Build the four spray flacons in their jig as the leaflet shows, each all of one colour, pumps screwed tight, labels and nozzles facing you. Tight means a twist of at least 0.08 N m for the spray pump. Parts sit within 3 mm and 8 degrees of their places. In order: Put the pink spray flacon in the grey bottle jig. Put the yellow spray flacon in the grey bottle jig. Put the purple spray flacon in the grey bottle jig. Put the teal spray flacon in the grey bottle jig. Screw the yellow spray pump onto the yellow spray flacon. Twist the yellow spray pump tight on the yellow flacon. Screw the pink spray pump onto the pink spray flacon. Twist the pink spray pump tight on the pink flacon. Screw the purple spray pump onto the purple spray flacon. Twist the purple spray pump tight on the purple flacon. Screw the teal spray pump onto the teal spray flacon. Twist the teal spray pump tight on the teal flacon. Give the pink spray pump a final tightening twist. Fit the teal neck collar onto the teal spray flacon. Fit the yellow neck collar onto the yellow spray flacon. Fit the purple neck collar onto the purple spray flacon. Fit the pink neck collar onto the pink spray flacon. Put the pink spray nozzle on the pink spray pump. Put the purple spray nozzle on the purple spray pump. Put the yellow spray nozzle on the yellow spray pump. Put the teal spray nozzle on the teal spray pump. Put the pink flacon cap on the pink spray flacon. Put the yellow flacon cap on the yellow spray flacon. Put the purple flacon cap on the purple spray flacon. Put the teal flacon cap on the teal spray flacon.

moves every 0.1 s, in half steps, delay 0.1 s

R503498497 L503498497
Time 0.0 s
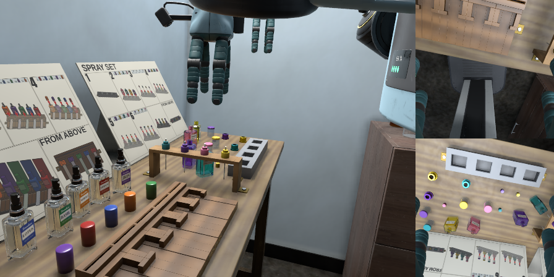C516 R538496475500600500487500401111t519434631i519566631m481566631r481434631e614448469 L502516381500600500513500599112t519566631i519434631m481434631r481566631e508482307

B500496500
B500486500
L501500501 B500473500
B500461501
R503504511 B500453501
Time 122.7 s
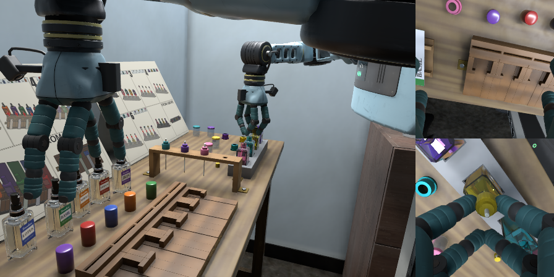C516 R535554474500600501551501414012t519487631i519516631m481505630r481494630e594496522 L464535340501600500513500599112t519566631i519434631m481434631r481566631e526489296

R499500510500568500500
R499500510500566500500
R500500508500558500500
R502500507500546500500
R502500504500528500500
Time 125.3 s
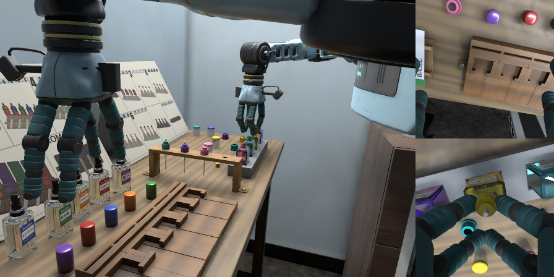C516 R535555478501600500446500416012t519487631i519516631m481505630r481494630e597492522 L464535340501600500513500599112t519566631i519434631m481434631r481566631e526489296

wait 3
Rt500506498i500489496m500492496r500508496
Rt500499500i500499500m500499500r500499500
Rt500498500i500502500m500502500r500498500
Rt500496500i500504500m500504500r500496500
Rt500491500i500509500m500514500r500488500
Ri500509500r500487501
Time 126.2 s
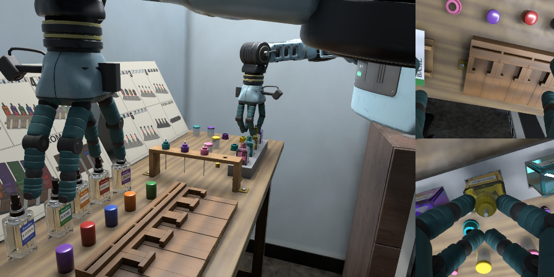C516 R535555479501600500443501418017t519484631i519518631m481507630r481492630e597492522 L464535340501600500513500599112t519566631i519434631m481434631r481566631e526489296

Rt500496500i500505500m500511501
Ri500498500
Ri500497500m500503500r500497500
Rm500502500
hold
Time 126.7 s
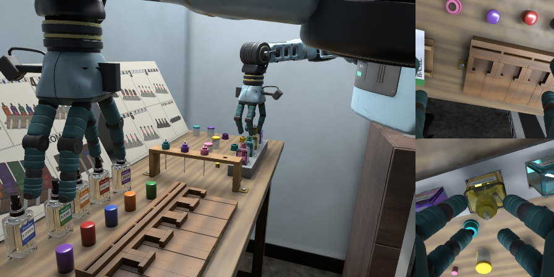C516 R535555479501600500443501418029t519477631i519523631m481521631r481479631e597492522 L464535340501600500513500599112t519566631i519434631m481434631r481566631e526489296

hold
R501498496500478500500
R498498493500452500500
R495498487500414500500
R494500483500386500500
R496500480501368501500
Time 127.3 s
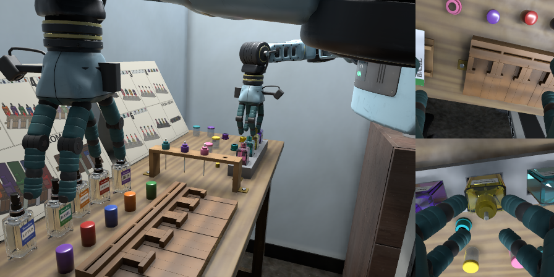C516 R534555478501600500463500407029t519477631i519522631m481522631r481478631e596493522 L464535340501600500513500599112t519566631i519434631m481434631r481566631e526489296

R501498479501362501500
R506498479500358500500
R510500477500358500500
R515500478500358500500
R519500482500358500500
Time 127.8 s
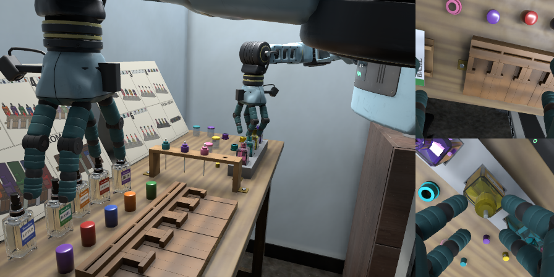C516 R534555474500600501555501417028t519478631i519522631m481522631r481478631e594496522 L464535340501600500513500599112t519566631i519434631m481434631r481566631e526489296

R522500488500358500500
R524498492500358500500
R524498498500358500500
R524498503500358500500
R523498508500358500500
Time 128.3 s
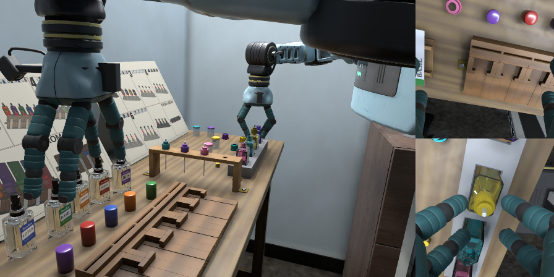C516 R538555471499600500600501503028t519478631i519522631m481522631r481478631e595495522 L464535340501600500513500599112t519566631i519434631m481434631r481566631e526489296

R520498511500358500500
R519498515500358500500
R515498519499358499500
R511500521499358499500
R507500522500358500500
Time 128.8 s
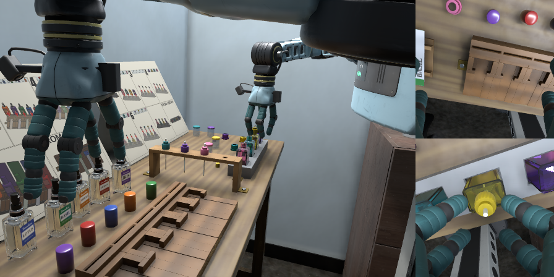C516 R542555473500600500551500586028t519478631i519522631m481522631r481478631e600489522 L464535340501600500513500599112t519566631i519434631m481434631r481566631e526489296

R501500523500356500500
R497498521500356500500
R492498520500358500500
R489498517500358500500
R486498515500358500500
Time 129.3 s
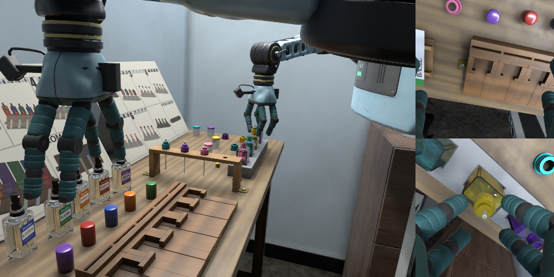C516 R542555478501600499453501589028t519478631i519522631m481522631r481478631e603485522 L464535340501600500513500599112t519566631i519434631m481434631r481566631e526489296

R485498513500358500500
R482498508500358500500
R482498505500360500500
R483498501500380500500
R489498498500404500500
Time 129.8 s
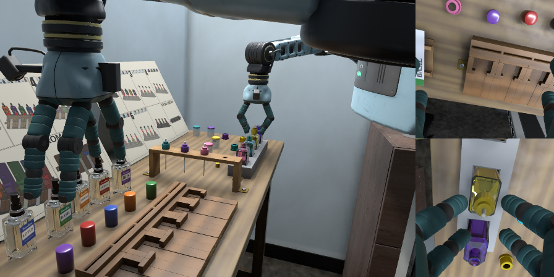C516 R538554481501600500400501508028t519478631i519522631m481522631r481478631e601487522 L464535340501600500513500599112t519566631i519434631m481434631r481566631e526489296

R493498499500442500500
R499498499500470500500
hold
hold
hold
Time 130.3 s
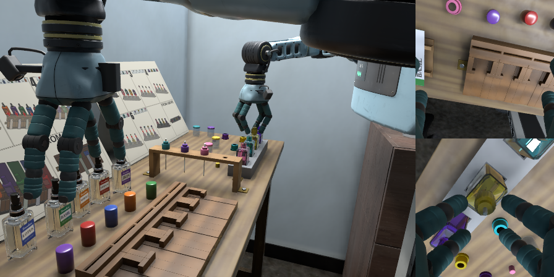C516 R536554480501600500406501465028t519478631i519522631m481522631r481478631e600489522 L464535340501600500513500599112t519566631i519434631m481434631r481566631e526489296

R501500499
Rt500505500i500495500m500495500r500505500
hold
Rt500505500i500495500m500495500r500505500
Rt500505500i500495500m500495500r500505500
Rt500505500i500495500m500495500r500505500
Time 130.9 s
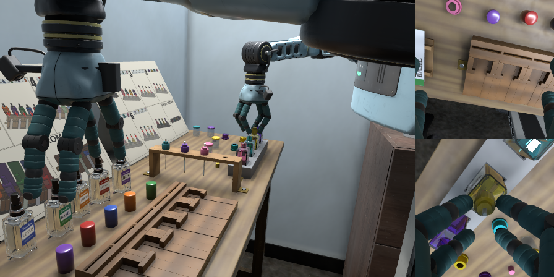C516 R536554480501600500406501465018t519483631i519518631m481517631r481483631e600489522 L464535340501600500513500599112t519566631i519434631m481434631r481566631e526489296

Rt500503500i500495500m500495500r500505500
Rt500499500i500500499m500495500r500505500
Ri500500499m500495500r500505500
Rm500495500r500505500
Rm500495500r500505500
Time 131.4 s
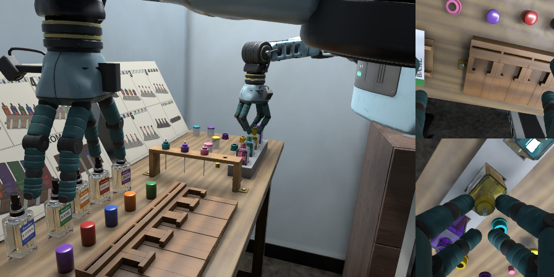C516 R536554480501600500406501465017t519483631i519517631m481510631r481490631e600489522 L464535340501600500513500599112t519566631i519434631m481434631r481566631e526489296

Rm500495500r500505500
Rt500504498i500496498m500496498r500504498
R503498500500502500500t500509497i500488496m500490495r500510495
R503498500500510500500t500513495i500482493m500484491r500516491
R506498500500522500500i500481492m500483490r500517490
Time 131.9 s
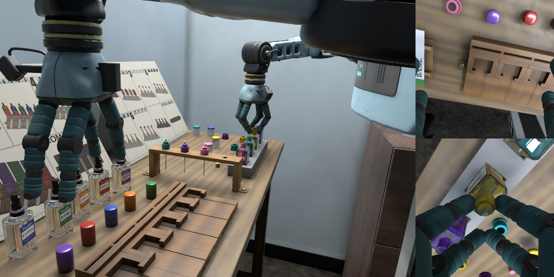C516 R536554480501600500406501465014t519485630i519516630m481506630r481494630e600489522 L464535340501600500513500599112t519566631i519434631m481434631r481566631e526489296

R508498500501540501500t500512495i500481492
R511498500501554501500
R513500501500562500500m500484491r500516491
R513500501499566501500
R511500500499566501500
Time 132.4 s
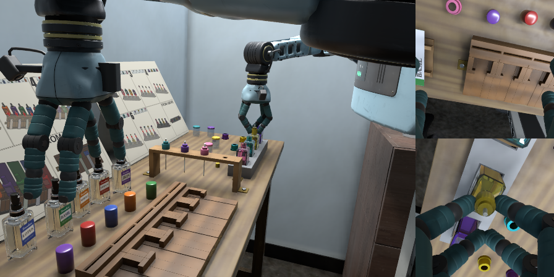C516 R538554480501600500400501497013t519486630i519515630m481505630r481495630e601488522 L464535340501600500513500599112t519566631i519434631m481434631r481566631e526489296

R513498498500566500500
R511498497500556500500
R508498497500544500500
R506498497500528500500
hold
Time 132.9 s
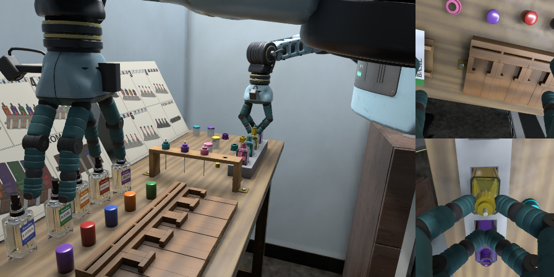C516 R540554480501600500407501536013t519486630i519515630m481505630r481495630e602485522 L464535340501600500513500599112t519566631i519434631m481434631r481566631e526489296

hold
hold
hold
R504500498500516500500
R506500497500528500500
R506500497500528500500
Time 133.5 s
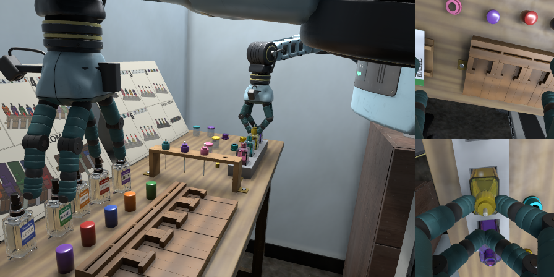C516 R540554480501600500409501541013t519486630i519515630m481505630r481495630e602485522 L464535340501600500513500599112t519566631i519434631m481434631r481566631e526489296

hold
hold
hold
hold
R503500500500510500500
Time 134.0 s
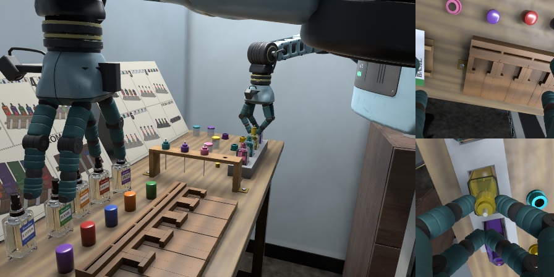C516 R540554480501600500415501552013t519486630i519515630m481505630r481495630e603485522 L464535340501600500513500599112t519566631i519434631m481434631r481566631e526489296

R504500498500524500500
R507500495500542500500
R508498491500556500500
R508500491500564500500
R508500491501566501500
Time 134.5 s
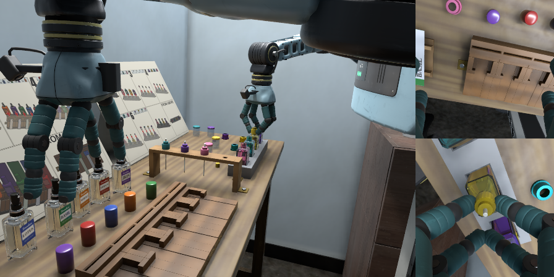C516 R541554479501600499430501571013t519486630i519515630m481505630r481495630e603485522 L464535340501600500513500599112t519566631i519434631m481434631r481566631e526489296

R508500491501568501500
R508498491500568500500
R507500490500568500500
R505500488500568500500
R504500487500568500500
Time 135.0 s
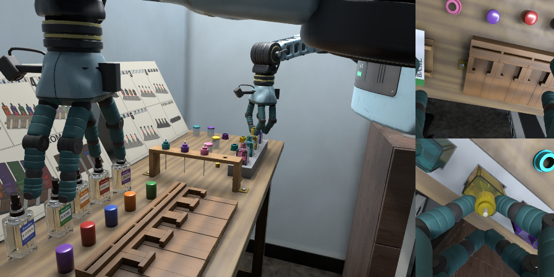C516 R542555477500600500471501596013t519486630i519515630m481505630r481495630e603485522 L464535340501600500513500599112t519566631i519434631m481434631r481566631e526489296

R501500487500570500500
R501500487500570500500
R500500489500570500500
R500500489500568500500
R498500490500566500500
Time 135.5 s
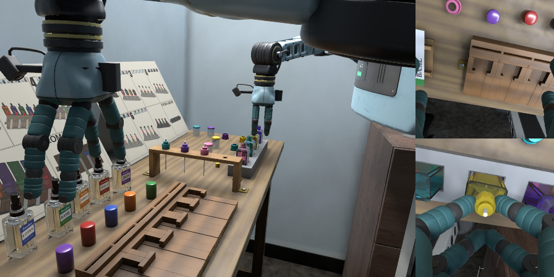C516 R542555475500600499520501598013t519486630i519515630m481505630r481495630e601487522 L464535340501600500513500599112t519566631i519434631m481434631r481566631e526489296

R500500492500558500500
R498500493500546500500
R500498494500528500500
hold
hold
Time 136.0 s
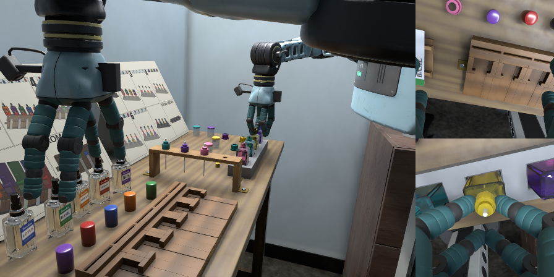C516 R542555473500600499551500586013t519486630i519515630m481505630r481495630e600489522 L464535340501600500513500599112t519566631i519434631m481434631r481566631e526489296

hold
hold
R501500499501516501500
R500500497501528501500
R500500497500528500500
hold
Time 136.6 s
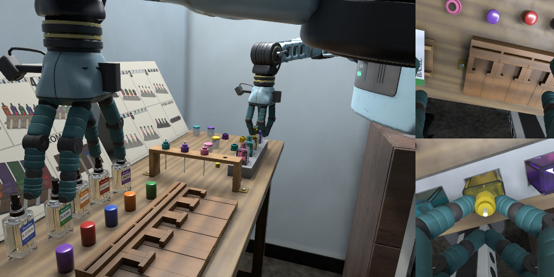C516 R542555473500600500560500580013t519486630i519515630m481505630r481495630e599490522 L464535340501600500513500599112t519566631i519434631m481434631r481566631e526489296

Rt500511496i500480491
hold
hold
R500498497500510500500
R498500496500524500500
R497500494501542501500
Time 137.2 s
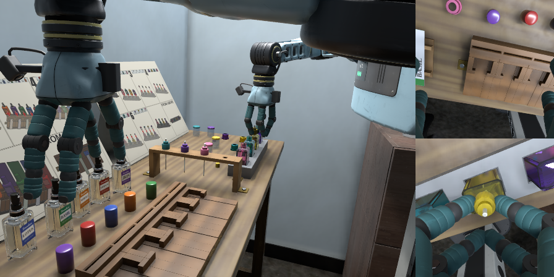C516 R541555473500600499564500577013t519486630i519515630m481505630r481495630e599490522 L464535340501600500513500599112t519566631i519434631m481434631r481566631e526489296

R496500496501554501500
R494500495500562500500
R494498495500566500500
R494498495500568500500
R493500496500568500500
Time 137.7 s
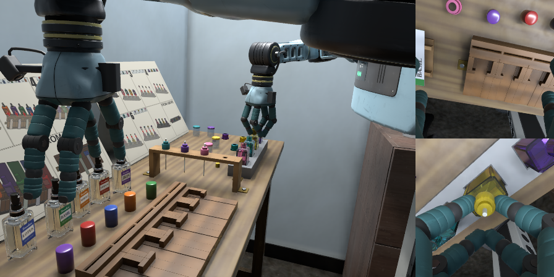C516 R540555472500600500587500548013t519486630i519515630m481505630r481495630e597493522 L464535340501600500513500599112t519566631i519434631m481434631r481566631e526489296

R493500496500568500500
R491500498500568500500
R490500499500568500500
R490500499501568501500
R492500500501566501500
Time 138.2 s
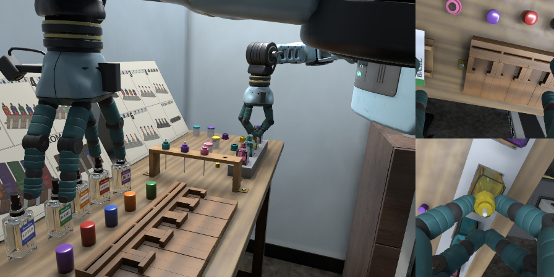C516 R538555471500600500600500502013t519486630i519515630m481505630r481495630e595496522 L464535340501600500513500599112t519566631i519434631m481434631r481566631e526489296

R490500502500566500500
R492500503500568500500
R490500505500568500500
R490500505500568500500
R492500506500566500500
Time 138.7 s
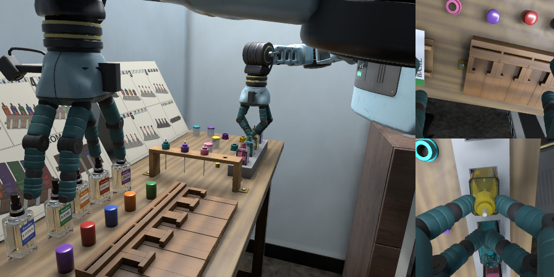C516 R536555472500600500589500455013t519486630i519515630m481505630r481495630e594498522 L464535340501600500513500599112t519566631i519434631m481434631r481566631e526489296

R495500506500556500500
R496500504501544501500
R499500501501528501500
hold
hold
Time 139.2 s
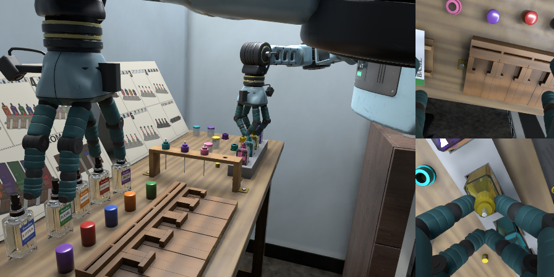C516 R534555473500600501567501425013t519486630i519515630m481505630r481495630e593499521 L464535340501600500513500599112t519566631i519434631m481434631r481566631e526489296

hold
hold
R500500503499516501500
R499500504499528501500
R499500504500528500500
hold
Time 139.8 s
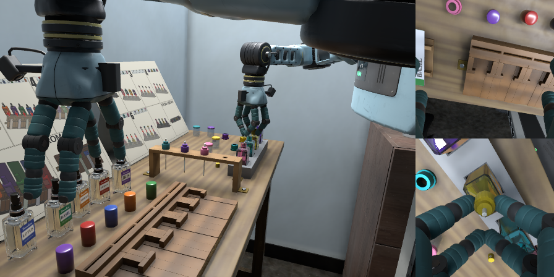C516 R534555473499600501560501420013t519486630i519515630m481505630r481495630e594499521 L464535340501600500513500599112t519566631i519434631m481434631r481566631e526489296

Rt500507498i500486494m500489495r500511495
Rt500504499i500491496m500494497r500506497
Ri500491497
Ri500490496m500493496r500507496
Rt500508497i500486494m500489494r500511494
Rt500511496i500481492m500484492r500516492
Rm500484492r500516492
hold
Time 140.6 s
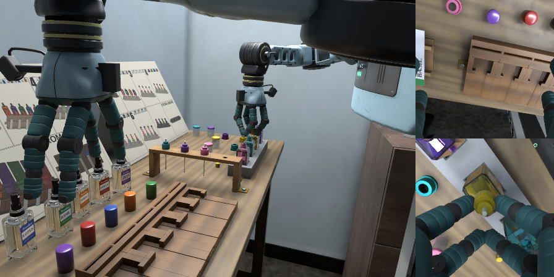C516 R534555473500600501554501416013t518485631i519515630m481505630r481494630e593499521 L464535340501600500513500599112t519566631i519434631m481434631r481566631e526489296

Ri499481492
hold
hold
R500500503499516501500
R499500504499528501500
R499500504500528500500
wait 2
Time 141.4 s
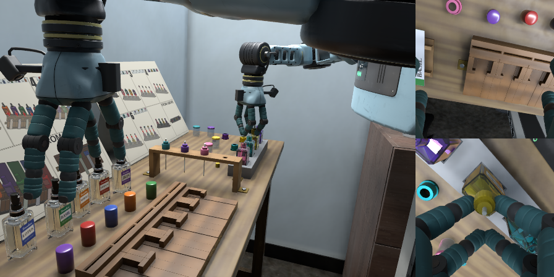C516 R534555474500600501544501410013t518485631i519515630m481505630r481495630e594499521 L464535340501600500513500599112t519566631i519434631m481434631r481566631e526489296

hold
Rt501512496i499481491m500483491r500517491
Rt501512495i499480490
R501500501499508501500t500513495i499479490m500482490r500518490
R502500504499524501500i499478489m500481489r500519489
R502500504500530500500t500515494i499476488m500479488r500521488
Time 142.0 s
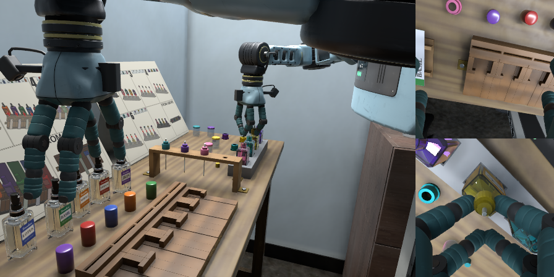C516 R533555474500600501541501409012t519486631i519514630m481505630r481495630e593499521 L464535340501600500513500599112t519566631i519434631m481434631r481566631e526489296

Rt501516493i499474486m500477486r500523486
Rt501517492i499473485m500476485r500524485
Rt501519491i499470483m500473482r500527482
Rt500521489i499467479m500470478r500530478
Rt500524488i499464476m500467475r500533475
